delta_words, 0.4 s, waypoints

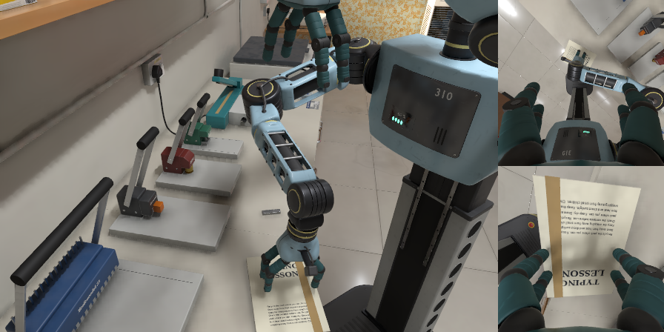R 88 648 527, -11 99 -2, -98 -11 -18, 89, tips 19 -53 131, 19 53 131, -19 54 131, -19 -53 131. L 81 177 542, 0 100 0, -54 0 84, 112, tips 19 66 131, 19 -66 131, -19 -66 131, -19 66 131. Camera 690, 0 56 83, 100 0 0

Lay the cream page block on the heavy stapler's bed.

R right 33 up 6 near 5 tipnear 3 cw 4 tipleft 19 close 20t500507501i500490500m500490500r500509500 L right 1 tipaway 0
